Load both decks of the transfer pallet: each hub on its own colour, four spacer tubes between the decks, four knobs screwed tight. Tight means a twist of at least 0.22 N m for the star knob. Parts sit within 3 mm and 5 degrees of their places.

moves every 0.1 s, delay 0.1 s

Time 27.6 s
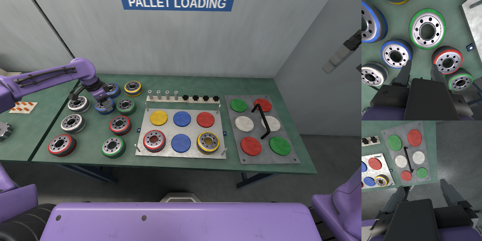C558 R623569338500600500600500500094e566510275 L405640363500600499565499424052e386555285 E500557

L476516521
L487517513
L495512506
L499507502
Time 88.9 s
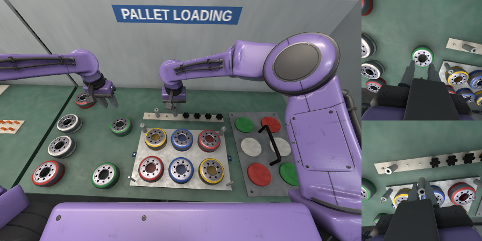C558 R495632347500600500600500503019e552537300 L423625349499600500600501497036e394533280 E500557

R551480457499492500500 L568513516e543504533
R552480457499492499500 L568514514e544507531
R553480458499492499500 L567516514
R554481458499492499500e554481466 L563517514
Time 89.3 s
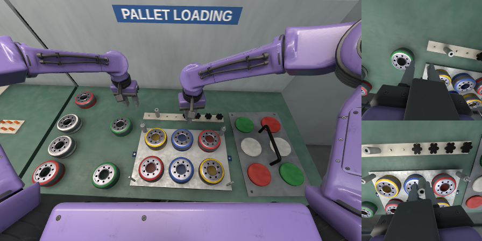C558 R512626334500600501599500512019e569525291 L445630354499600500600501497036e408534291 E500557

R552483459499492500500e555486464 L553521513
R551486459499492500500e554491462 L542523512
R549488460499492499500e552496459 L528522508
R548491460499493499500 L515518505
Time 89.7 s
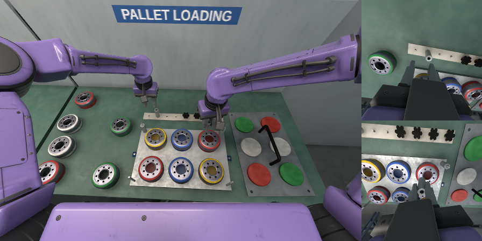C558 R528620321500600501598500521019e587519280 L463636358499600499600501497036e422539299 E500557

R543495464499494499500 L506512502
R537500470499495499500 L501506501
R525507480499496499500
R515512489
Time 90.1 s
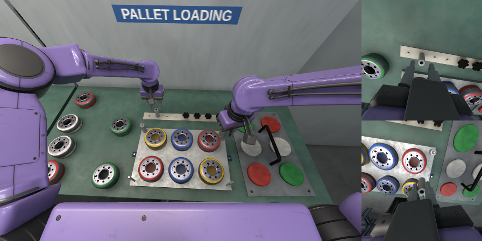C558 R543618309500600500596500528019e602520267 L467641360500600500600500497036e425542302 E500557

hold
R502506499
hold
hold
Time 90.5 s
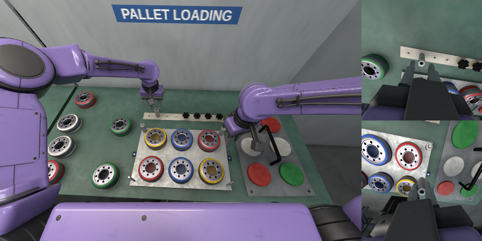C558 R547621306501600500595500530019e605521265 L467641360500600500600500497036e425542301 E500557

hold
hold
R500500500 L500505500
L500510500
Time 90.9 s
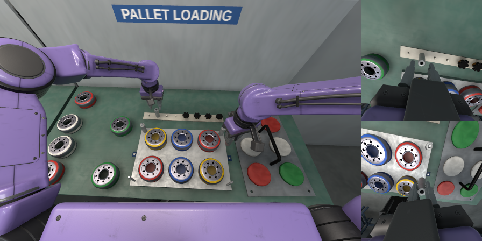C558 R547621306501600500595500530019e605521265 L467641360500600500600500497036e425542302 E500557

L500514499
L500516499
L500516499
L500516499
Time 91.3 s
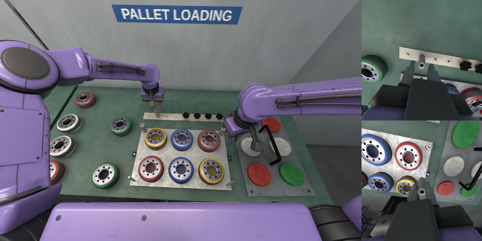C558 R547621306501600500595500530019e605521265 L467645360500600500600500497036e426544302 E500557

L500514500
L500510500
L500506500
hold
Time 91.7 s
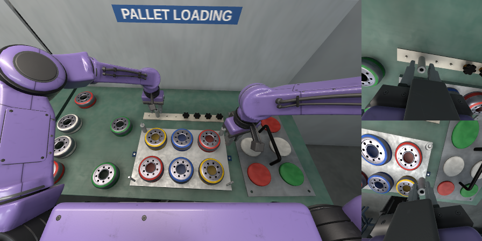C558 R547621306501600500595500530019e605521265 L467649360500600500600500497036e427546304 E500557

hold
L500500500500500500473
hold
hold
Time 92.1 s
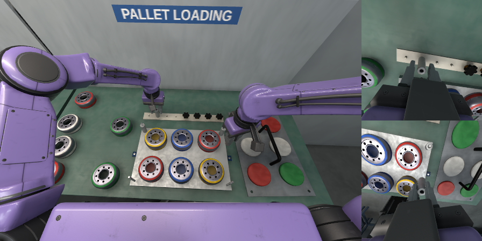C558 R547621306501600500595500530019e605521265 L467650360500600500600500497024e427547304 E500557

hold
L500499500
L500494500
L500487499
L500478499e494489495
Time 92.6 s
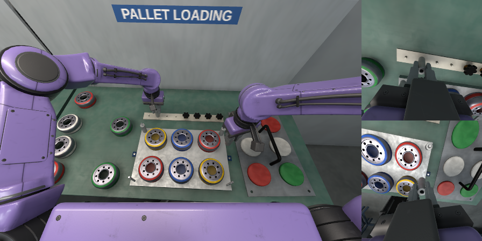C558 R547621306501600500595500530019e605521265 L467649360500600500600500497020e427546304 E500557

L500471500e493486493
L500467501e493485492
L500466500
L500469500
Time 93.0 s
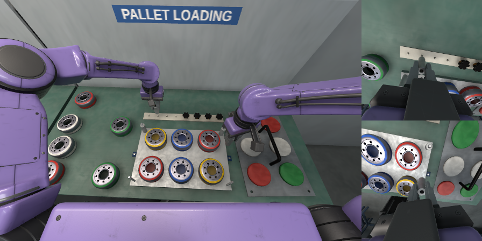C558 R547621306501600500595500530019e605521265 L467641360500600501600500497020e425542302 E500557

L500474499
L500483499
hold
hold
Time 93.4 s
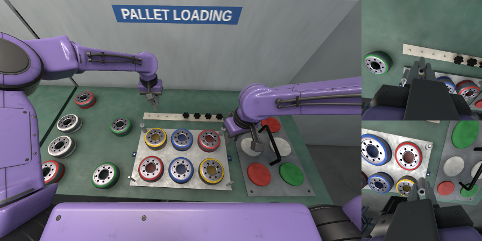C558 R547621306501600500595500530019e605521265 L467633360500600500600500497020e424538299 E500557

hold
hold
B496500500
B485500500
B469500500
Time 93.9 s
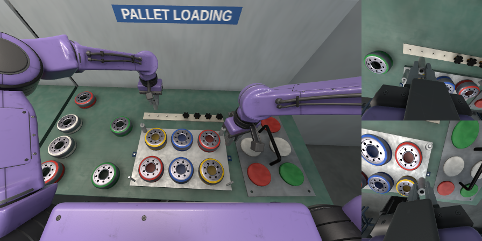C558 R547621306501600499595500530019e605521264 L467632359500600500600500497020e424537299 E500557

B455500499
B446500499
B444500499
B448500499
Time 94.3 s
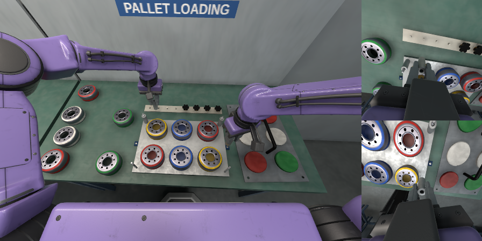C558 R547621306501600499595500530019e605521265 L467632359500600500600500497020e424538299 E500557

B458500499
B472500499
B488500500
hold
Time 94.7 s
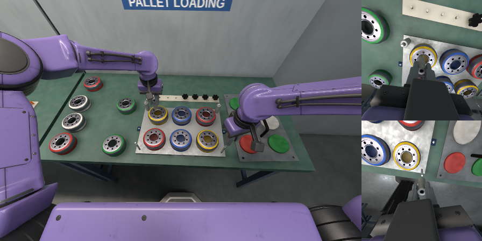C558 R547621307501600500595499530019e605521266 L467632360500600501600500497020e424538300 E500557

hold
hold
hold
hold
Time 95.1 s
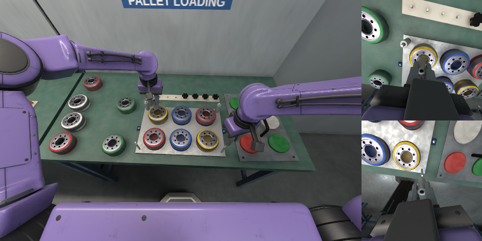C558 R547621306501600499595500530019e605521264 L467633359500600500600500497020e424537298 E500557

hold
hold
hold
hold
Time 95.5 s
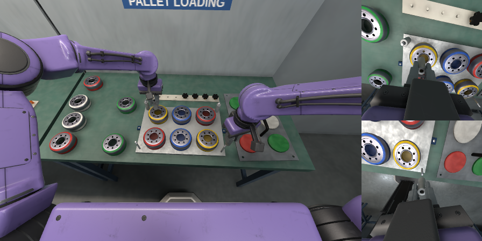C558 R547621306501600500595500530019e605521265 L467632360500600500600500497020e424538299 E500557

L500499499
hold
hold
L497497492500502500500
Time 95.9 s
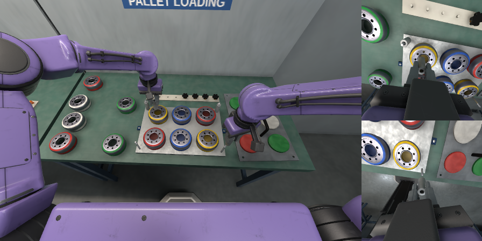C558 R547621306501600500595500530019e605521265 L467632360500600500600500497020e424537299 E500557

L494494482500504500500
L488486467500507500500
L483480453500509500500
L479476443499511500500e463471464
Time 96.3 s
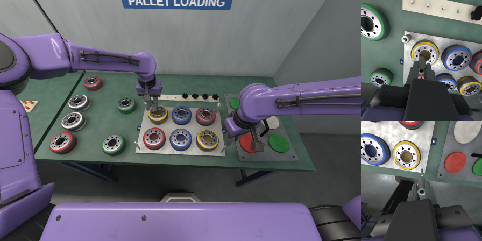C558 R547621306501600499595500530019e605521265 L465631355500600501600500493020e421534296 E500557

L477476438499512500500e459474459
L477477436499513500500e458478456
L478478436499513500500e460481454
L481482440499512501500e465486457
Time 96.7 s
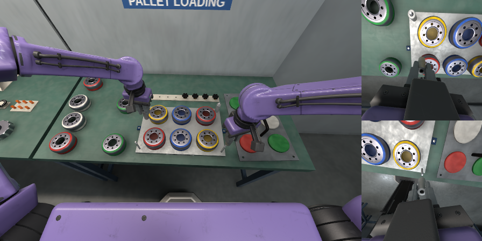C558 R547621306500600499595500530019e605521265 L459623337501600501598500481020e409525284 E500557

L484485447499511501500
L486491457499509501500
L487495466499508501500
L490501476
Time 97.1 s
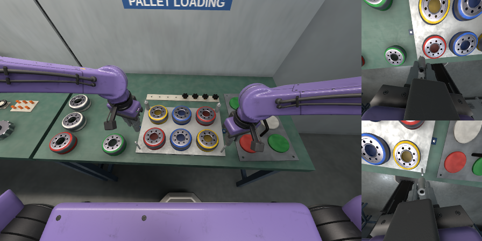C558 R547621306501600500595500530019e605521265 L453618319500600501595500468020e398521270 E500557

L493505483499504500500
L496508490
L498508495
L500506498
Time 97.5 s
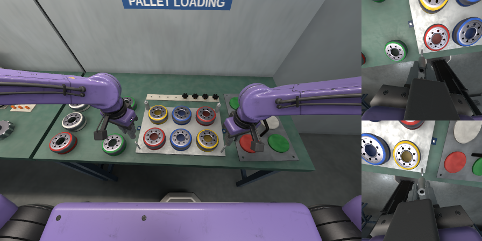C558 R547621306501600500595500530019e605521265 L450619312500600500593500463020e394522266 E500557

hold
L500501500
hold
hold
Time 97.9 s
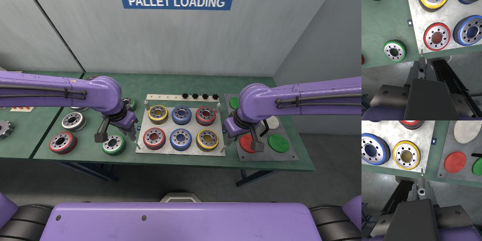C558 R547621306501600500595500530019e605521265 L450620312500600500593500463020e394522266 E500557

R500504501 L500504499
R501508502 L500509498e500504505
R501513502 L501514497e501505508
R501515503 L501516498
R500516502 L501517499
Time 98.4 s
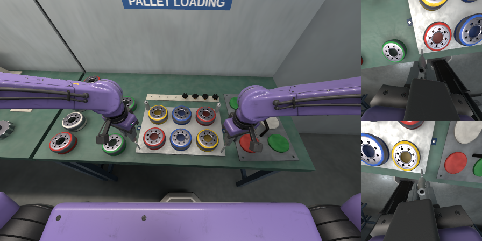C558 R547624307501600499595500530019e604522267 L450623311500600500593500463020e394523268 E500557

R501515502 L500517499
R500514501 L500515499
R500512501 L499513499
R500509501 L500510499
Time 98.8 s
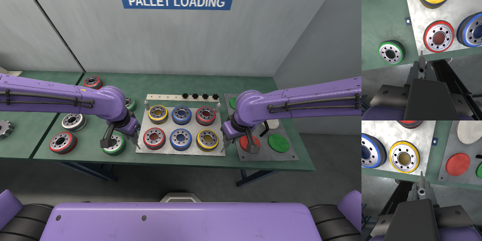C558 R547629307501600499595500530019e603523270 L450629311500600500593500463020e396524271 E500557

R500507501 L500508498
hold
hold
hold
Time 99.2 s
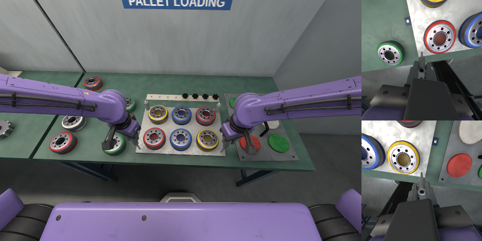C558 R547631308501600499595500530019e602523272 L450631311500600501593500463020e396524272 E500557

hold
R500508499 L500509499
R500517499e497507511 L500518499e503507512
R500527499e494510518 L500526499e505511518
R500532499e492512522 L500530499e506513520
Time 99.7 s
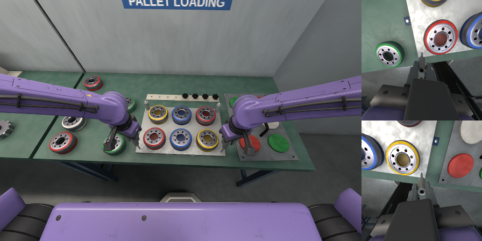C558 R547634308501600500595500530019e601524274 L450634311500600501593500463020e397525274 E500557

R500532499 L500531499e508512521
R501529500 L500531498e509512520
R500523500 L500525498
R500518500 L500519498
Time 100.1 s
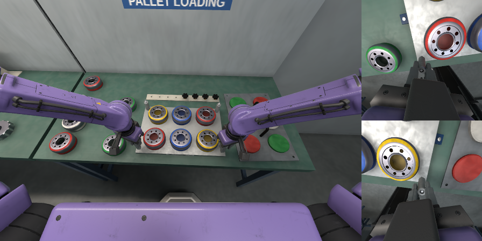C558 R547644307501600499595499530019e598528280 L450644311500600500593500463020e399528280 E500557

L500511498
R500505500
hold
hold
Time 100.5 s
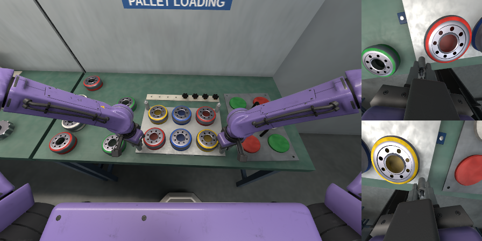C558 R547648308501600500595500530019e596529284 L450647311500600501593500463020e401530283 E500557

hold
R500500500500500500515 L500502498499500500515
R500500500500500500512 L500502498499500500512
hold
hold
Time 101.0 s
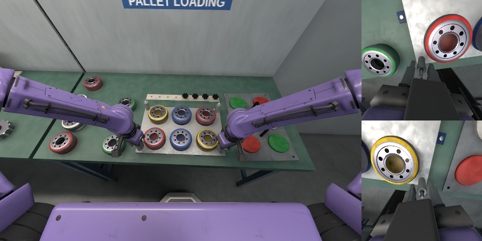C558 R547648308501600500595500530032e597529284 L450648311500600500593500463032e401530284 E500557

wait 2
R500498500 L500498500
R499490499 L500490500
R500479500 L500479500
R503465502 L496467500e486488476
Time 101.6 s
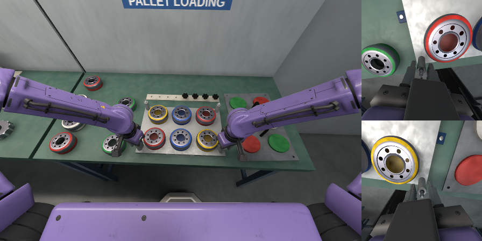C558 R547647308501600499595500530031e597529283 L450647311500600500593500463032e401530283 E500557

R509456506500501500500 L489459499e478488466
R521457517500503500500 L473457499e467492455
R534464528500506500509e529502469 L457460499e460499445
R546475537500508500500e528510476 L443466500e455509440
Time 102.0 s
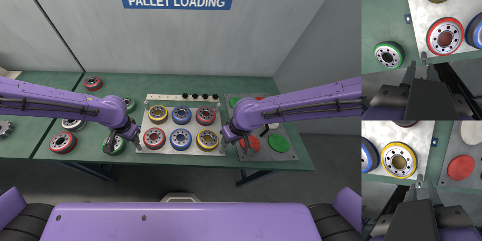C558 R550635310500600500596500529031e602525274 L447635311500600500593500463032e395526273 E500557

R551483541499508500500e524513483 L437474500e456518440
R545491535499507499500e517512491 L446482500e458532451
R536495527500505499500 L459489499e455559464
R528498520500504499500 L469494500e453590473
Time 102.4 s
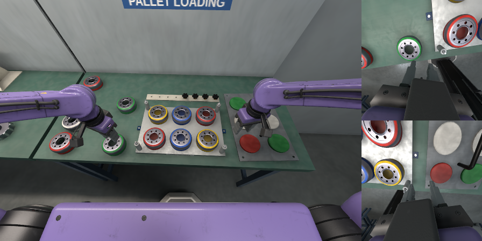C558 R564628322500600499598500521040e611529267 L429626311501600500593499463032e380532254 E500557

R524499518500504499500 L472496501e461604479
R522499517 L472497502e475599483
R526499520500504499500 L468495502e489591484
R537500528500505500500 L456493502e498583480
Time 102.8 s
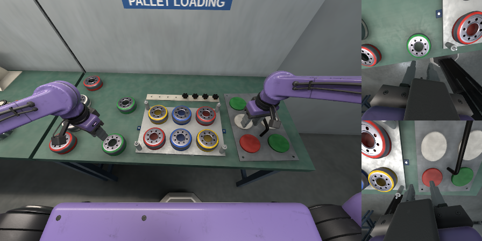C558 R573627328500600499599500517040e613531267 L420623311501600500593499462032e367561246 E500557

R549502536500507500500 L442489502e503565476
R554502542500508500500 L431488500e504543472
R553504543500509499500 L428488499e503521474
R547509539501508499500 L434490499e501507479
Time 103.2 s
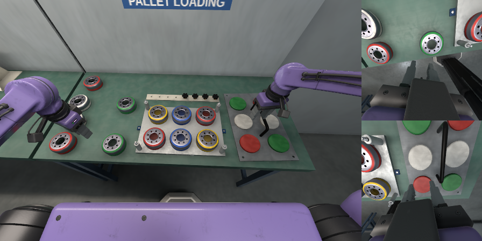C558 R586628338500600499599500510040e615535268 L404620312502600500593499462032e366585238 E500557

R539513533501506499500 L445493500
R527517521501504500500 L460495501
R516517512 L474496501
L485497500
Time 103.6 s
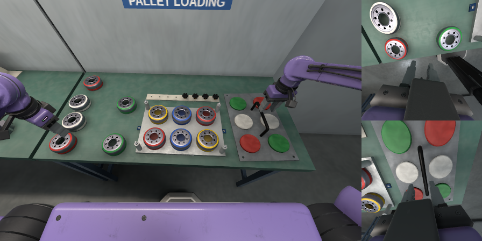C558 R600631349500600499600500503040e615540274 L385617312501600500593499463032e367587233 E500557

R502506501
hold
hold
hold
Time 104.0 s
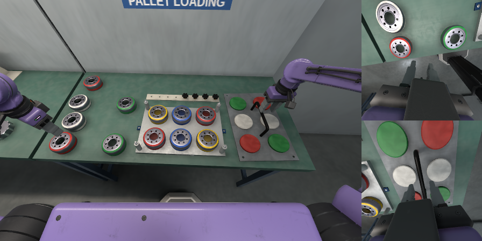C558 R601634350500600499600500502040e614542276 L382616312500600500593499463032e367587233 E500557

R500508499
R500515499500501499500
R499522498
R499525499
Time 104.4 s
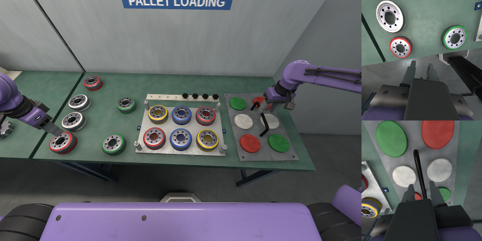C558 R601636350500600499600500502040e614542276 L382617312500600500593500463032e367587233 E500557

R499525499
R500524500
R500519500
R500514500
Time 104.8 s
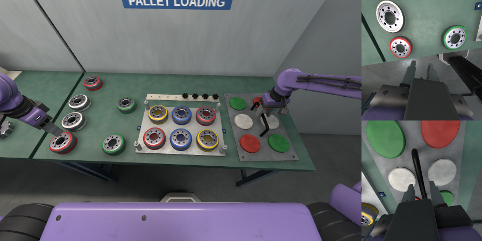C558 R601644350501600499600499501040e613545279 L382617312500600500593500463032e367587233 E500557

hold
hold
hold
R500500500500500500460
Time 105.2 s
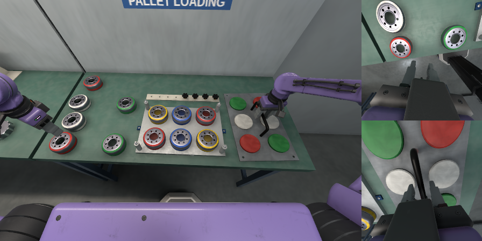C558 R601647350501600499600499501040e613546280 L382617312500600500593500463032e367587233 E500557

hold
hold
R500500500
R500499500
